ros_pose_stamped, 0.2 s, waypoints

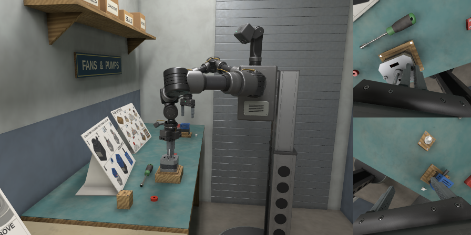R 484 -391 986, 0 0 -100, 78 -62 1, 94. L 451 275 916, 0 0 -100, -52 -85 0, 10. Base. Camera 144 1563 1344, 21 -96 -19, -98 -21 0
right_pose: {position: {x: 0.4836, y: -0.3913, z: 0.9862}, orientation: {x: 0.901, y: 0.435, z: 0.001, w: 0.003}}
right_gripper: {position: 0.0938}
left_pose: {position: {x: 0.4512, y: 0.2748, z: 0.9164}, orientation: {x: -0.963, y: 0.271, z: -0.001, w: 0.000}}
left_gripper: {position: 0.0096}
base: {forward: 0.0000, left: 0.0000, turn_left: 0.000}

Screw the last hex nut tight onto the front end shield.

left_pose: {position: {x: 0.4513, y: 0.2747, z: 0.9162}, orientation: {x: -0.940, y: 0.340, z: -0.001, w: -0.002}}
left_gripper: {position: 0.0003}
base: {forward: -0.0001, left: 0.0000, turn_left: 0.000}
